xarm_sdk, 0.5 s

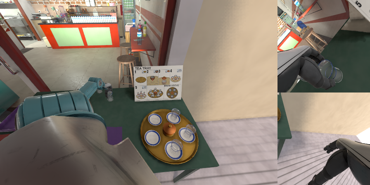R 383 -277 211, 0 0 -100, 100 0 0, 96, tips 15 -12 123, 21 106 124, 4 106 125. L 280 727 79, 0 0 -100, -73 -68 0, 52, tips 15 -10 125, 21 -77 125, 4 -78 125. Base. Head 52 42. Camera 85 66 672, 46 59 -67, 79 -62 0
right.set_servo_cartesian([382.9, -276.7, 210.7, -180.0, 0.0, 90.0])
right.set_gripper_position(850)
right.move_thumb(15.0, -11.9, 123.1)
right.move_index(21.2, 105.6, 124.3)
right.move_middle(4.0, 106.1, 125.3)
left.set_servo_cartesian([280.1, 727.0, 78.7, 179.7, 0.1, -47.1])
left.set_gripper_position(463)
left.move_thumb(15.3, -10.1, 124.7)
left.move_index(21.1, -77.1, 125.5)
left.move_middle(3.9, -77.7, 125.5)
base.move(0.0, 0.0, 0.0)
head.move(52.0, 42.0)

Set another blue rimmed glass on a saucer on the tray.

left.set_servo_cartesian([280.3, 727.3, 79.0, 179.7, 0.1, -47.1])
left.set_gripper_position(283)
left.move_thumb(15.3, -15.9, 123.8)
left.move_index(21.2, -71.2, 124.7)
left.move_middle(3.9, -72.4, 124.6)
